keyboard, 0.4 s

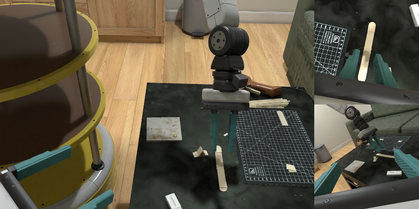R -125 416 340, 69 16 70, 69 12 -71, 110. L 165 569 557, -3 86 -50, -100 0 6, 30. Camera 618, 0 61 79, 100 0 0

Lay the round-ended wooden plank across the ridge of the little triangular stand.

L> f29
